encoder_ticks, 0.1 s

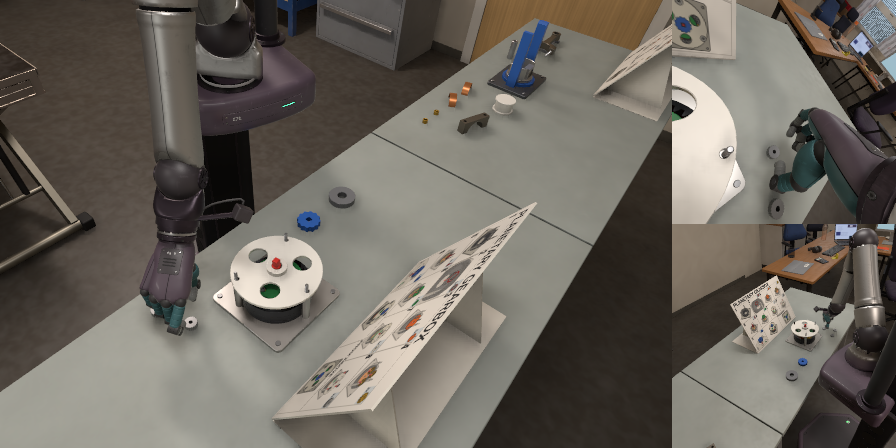R joints 38 44 2 117 9 -19 -7, 443 -274 817, 0 0 -100, 77 -64 0, 25, tips 16 19 107, 16 75 108, 6 43 75, -10 40 66, -21 39 60. Torso joints 691. Base. Camera 941 -363 1518, -56 43 -71, 56 83 7
2485,2551,2070,3381,2147,1837,1972,25,16,19,107,16,75,108,6,43,75,-10,40,66,-21,39,60,691,0,0,2048

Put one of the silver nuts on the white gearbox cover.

2490,2593,2075,3369,2140,1807,1975,21,17,23,106,16,72,107,6,43,74,-10,40,66,-21,39,59,691,0,0,2048
